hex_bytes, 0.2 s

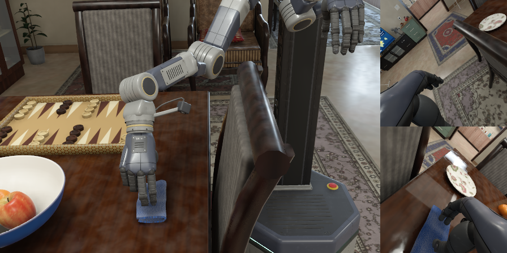R -115 534 695, 0 100 0, 2 0 -100, 36, tips 15 21 124, 24 73 125, 6 72 125, -10 40 66, -21 39 60. L 318 260 886, 0 100 0, 4 0 100, 96, tips 15 12 123, 21 -106 124, 4 -106 125, -13 -107 122, -28 -104 102. Camera 1316, -2 47 88, 100 5 0

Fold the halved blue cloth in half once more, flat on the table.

8018018398008008009FB800800800800800800800800800800800800800800800800800800800800800000800800800800800800800800800800800800800800800
